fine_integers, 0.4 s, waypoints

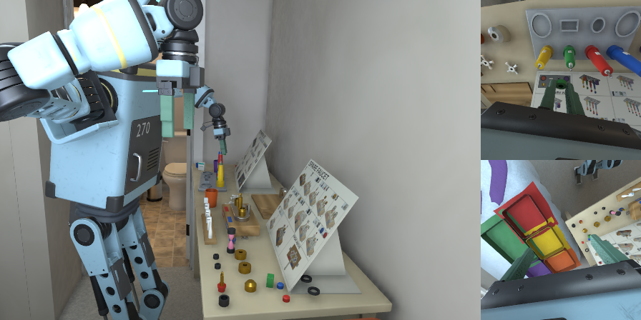R 337 -428 1232, 0 0 -100, 0 100 0, 110. L 232 569 984, 20 0 -98, 1 100 0, 19. Base. Camera 549 -1049 1317, -14 97 -22, 99 15 4
33669,-42825,123192,1,31407,27,11000,23178,56898,98367,169,29360,-50,1940,0,0,0

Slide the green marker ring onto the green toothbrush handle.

33657,-42837,123202,-1,31407,25,11000,20714,57783,97012,-1912,29586,189,0,-4,12,1
